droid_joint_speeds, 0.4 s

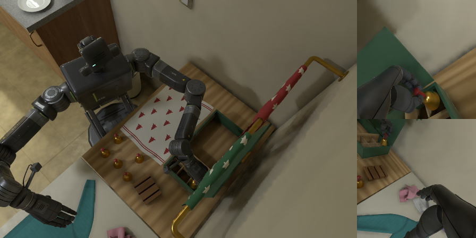R joints 102 65 -54 87 95 -92 -8, 520 -381 1062, 0 0 -100, 85 52 0, 96, tips 15 -12 123, 21 106 124, 4 106 125, -13 107 122, -28 104 102. L joints 102 26 -85 77 49 -79 69, 699 144 927, 15 4 -99, -95 -26 -15, 3, tips 15 -36 124, 23 -56 125, 6 -51 125, -10 -43 56, -22 -42 51. Torso joints 181. Base. Camera 784 -97 2052, -32 28 -91, 54 84 7

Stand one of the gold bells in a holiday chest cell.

[0.00, 0.00, 0.00, 0.00, 0.00, 0.00, 0.00, 0.00, 0.000, 0.000, 0.000, 0.000, 0.000, 0.000, 0.000, 0.000, 0.000, 0.000, 0.000, 0.000, 0.000, 0.000, 0.000, -0.03, 0.03, 0.00, 0.01, -0.02, 0.03, 0.00, 1.00, 0.000, 0.000, 0.000, 0.000, 0.000, 0.000, 0.000, 0.000, 0.000, 0.000, 0.000, 0.000, 0.000, 0.000, 0.000, 0.000, 0.000, 0.000, 0.000]
